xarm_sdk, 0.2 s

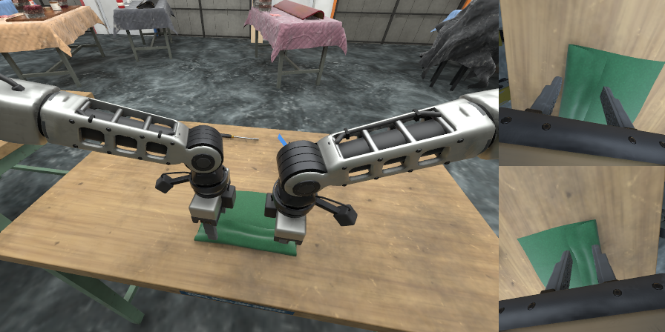R 364 -60 917, 14 -2 -99, -98 13 -14, 32. L 388 90 902, 0 0 -100, 99 -13 0, 60. Base. Camera 123 4 1321, 73 3 -68, 5 -100 0
right.set_servo_cartesian([364.2, -60.5, 916.5, -171.9, 0.1, -97.4])
right.set_gripper_position(244)
left.set_servo_cartesian([387.5, 89.7, 901.7, 179.9, 0.0, 82.7])
left.set_gripper_position(463)
base.move(0.0, 0.0, 0.0)

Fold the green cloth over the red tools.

left.set_servo_cartesian([387.0, 89.5, 899.2, 180.0, 0.0, 82.7])
base.move(-0.1, 0.1, 0.0)
